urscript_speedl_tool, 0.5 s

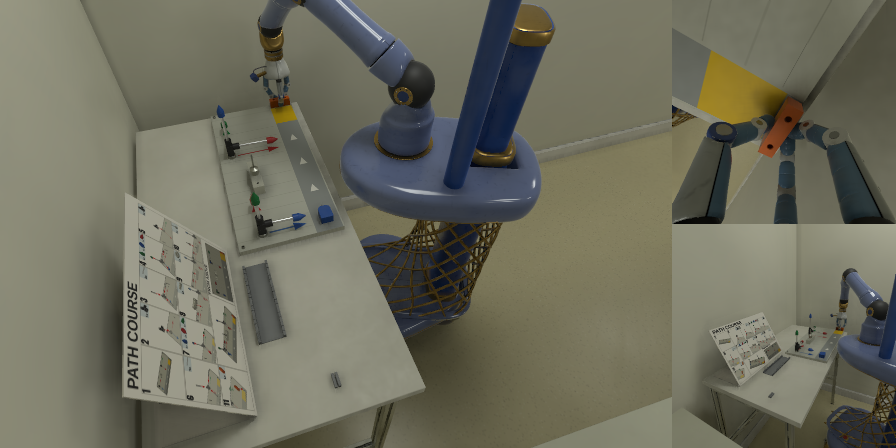R -204 835 1264, 1 100 -7, -30 7 95, 11, tips 0 -20 146, 6 8 142, -5 8 142. Base. Camera 868, -1 77 64, 100 1 0

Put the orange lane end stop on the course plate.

speedl(in_tool([-0.001, -0.001, -0.003, 0.00, 0.00, 0.00]), a=5)
rq_move(217)
set_thumb([0.000, -0.057, 0.022])
set_index([0.047, 0.035, 0.030])
set_middle([-0.046, 0.035, 0.028])
set_base([0.000, 0.000, 0.000])
